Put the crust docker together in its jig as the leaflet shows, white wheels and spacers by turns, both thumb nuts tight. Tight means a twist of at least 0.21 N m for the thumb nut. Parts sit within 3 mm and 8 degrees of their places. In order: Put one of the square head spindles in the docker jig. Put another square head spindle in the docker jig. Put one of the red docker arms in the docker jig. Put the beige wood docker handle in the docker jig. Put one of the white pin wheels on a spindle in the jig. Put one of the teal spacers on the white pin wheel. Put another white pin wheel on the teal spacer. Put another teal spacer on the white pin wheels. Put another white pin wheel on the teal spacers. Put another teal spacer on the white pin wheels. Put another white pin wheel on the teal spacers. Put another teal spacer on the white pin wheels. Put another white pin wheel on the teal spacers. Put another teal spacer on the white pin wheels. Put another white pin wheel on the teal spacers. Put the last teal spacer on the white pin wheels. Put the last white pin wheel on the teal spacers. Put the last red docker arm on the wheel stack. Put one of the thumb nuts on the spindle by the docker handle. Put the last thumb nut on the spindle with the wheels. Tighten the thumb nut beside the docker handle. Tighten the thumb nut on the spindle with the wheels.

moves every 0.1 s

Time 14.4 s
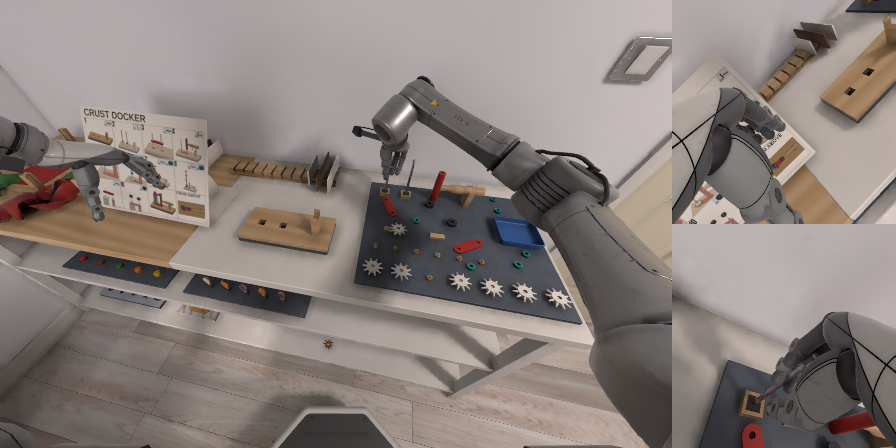C545 R539610414500600500544500590013t516536634i525565635m506566636r489565631e593566331 L391584349500600500456500410104t509510633i525388635m506387635r489387631e352522244 E500546

R502504501m501499500
R502504501
R502504501m501499500
R502504502
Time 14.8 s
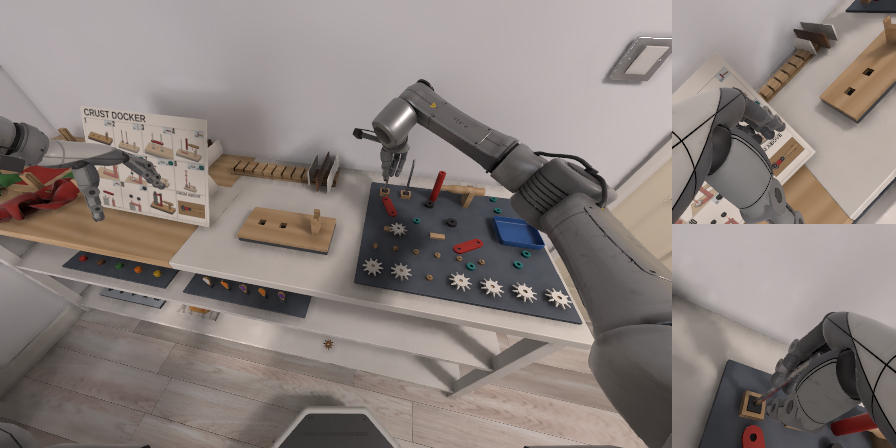C545 R540612415500600500544500590012t516536634i525563635m507565636r489565631e593567331 L391584349500600500456500410104t509510633i525388635m506387635r489387631e352522244 E500546

R502504502
R502504501i500501501
hold
Rm500501500
